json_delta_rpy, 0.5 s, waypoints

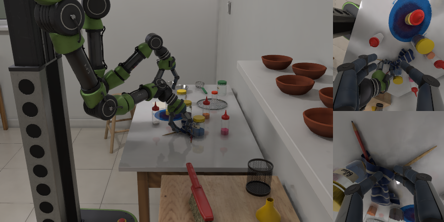R 465 184 25, 21 7 -98, -97 14 -20, 24, tips 0 -21 146, 12 20 147, -12 20 147. L 388 310 193, 1 -18 -98, 84 53 -9, 50, tips 0 34 145, 12 -33 147, -12 -33 146. Base. Camera 507 -1347 728, -7 93 -37, 100 7 -1

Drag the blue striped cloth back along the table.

{"right": {"position": {"x": 0.0, "y": -0.1, "z": 0.0}, "grip": 0.04, "thumb": {"thumb_x": 0.0, "thumb_y": 9.9, "thumb_z": 0.0}, "index": {"index_x": 0.0, "index_y": -9.7, "index_z": 0.0}, "middle": {"middle_x": 0.0, "middle_y": -11.3, "middle_z": 0.1}}, "left": {"grip": 0.40, "thumb": {"thumb_x": 0.0, "thumb_y": 0.2, "thumb_z": 0.0}, "index": {"index_x": 0.0, "index_y": -0.3, "index_z": 0.0}, "middle": {"middle_x": 0.0, "middle_y": -0.3, "middle_z": 0.0}}, "base": {"forward": 0.0, "left": -0.1, "turn_left": 0.0}}
